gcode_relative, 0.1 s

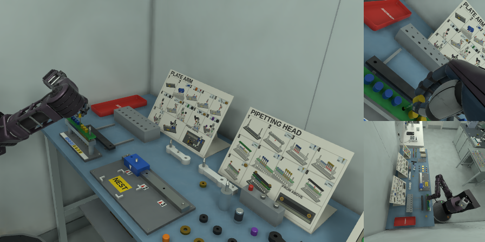R 384 -189 160, 0 0 -100, 96 -27 0, 8, tips 13 29 105, 21 49 106, 5 50 105, -9 34 54, -18 33 48. Base. Camera -433 -1224 800, 75 48 -45, 56 -82 7

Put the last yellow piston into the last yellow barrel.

G91 G1 X-0.5 Y-0.4 Z-3.3 A0.0 B0.0 C0.0 S0.0
